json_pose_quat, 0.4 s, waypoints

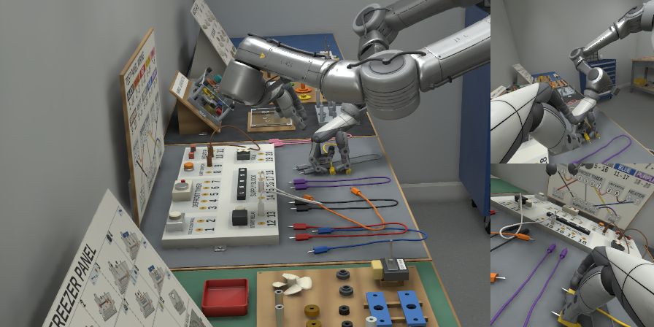R 518 -69 7, -2 25 -97, 100 5 -1, 7, tips 17 34 122, 18 67 124, 7 47 80, -11 43 72. L 590 30 177, -54 -19 -82, 8 96 -28, 10, tips 15 -32 134, 17 -69 135, 7 -47 81, -11 -43 72. Base. Camera 665 1831 734, 3 -94 -34, -100 -2 -5
{"right": {"position": [0.518, -0.069, 0.007], "rotation": [0.096, -0.684, -0.718, -0.085], "gripper": 0.007, "thumb": [0.017, 0.034, 0.122], "index": [0.018, 0.067, 0.124], "middle": [0.007, 0.047, 0.080], "ring": [-0.011, 0.043, 0.072]}, "left": {"position": [0.590, 0.030, 0.177], "rotation": [0.277, -0.076, -0.950, 0.124], "gripper": 0.010, "thumb": [0.015, -0.032, 0.134], "index": [0.017, -0.069, 0.135], "middle": [0.007, -0.047, 0.081], "ring": [-0.011, -0.043, 0.072]}, "base": [0.000, 0.000, 0.000]}

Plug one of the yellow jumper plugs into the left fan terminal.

{"right": {"position": [0.518, -0.069, 0.002], "rotation": [0.094, -0.684, -0.718, -0.089], "gripper": 0.003, "thumb": [0.018, 0.037, 0.122], "index": [0.019, 0.063, 0.124]}, "left": {"index": [0.016, -0.069, 0.135], "ring": [-0.011, -0.044, 0.071]}}
